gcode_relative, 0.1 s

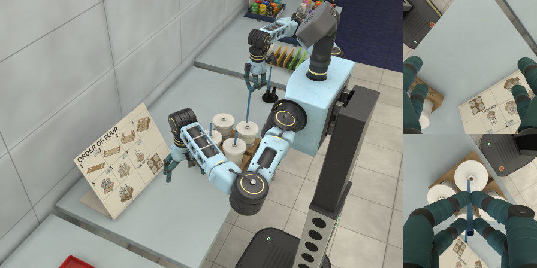R 326 -129 366, 0 -1 -100, -84 54 0, 0, tips 18 -6 130, 19 7 130, -19 11 131, -19 -11 131. L 321 403 334, 0 0 -100, 64 77 0, 105, tips 18 60 131, 19 -60 131, -19 -60 131, -19 61 131. Base. Camera -219 1170 1325, 39 -64 -66, -85 -53 0

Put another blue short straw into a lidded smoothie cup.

T1 G91 G1 X0.0 Y0.0 Z0.0 A0.0 B0.0 C0.0 S0.3
T2 G91 G1 X-0.3 Y-0.6 Z0.3 A0.0 B0.0 C0.0 S104.4
